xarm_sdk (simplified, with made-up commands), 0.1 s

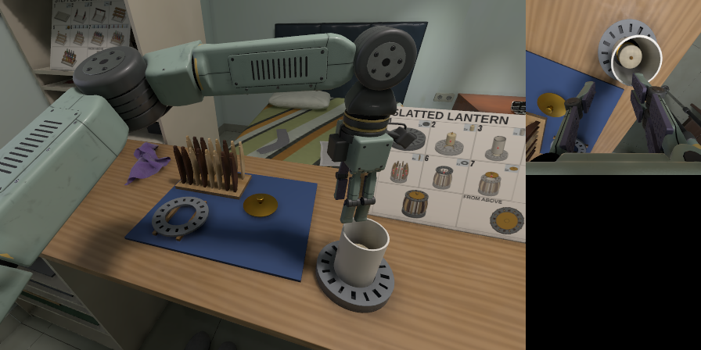R 594 -402 965, 0 0 -100, -96 -29 0, 52. Base. Camera 232 -313 1265, 81 16 -57, 17 -98 -2
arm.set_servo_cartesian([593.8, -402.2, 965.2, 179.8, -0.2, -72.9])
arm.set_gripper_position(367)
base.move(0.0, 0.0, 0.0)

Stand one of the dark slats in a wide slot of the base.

arm.set_servo_cartesian([628.4, -354.6, 973.3, 180.1, 0.0, -58.0])
arm.set_gripper_position(117)
base.move(-0.2, 0.0, 0.0)
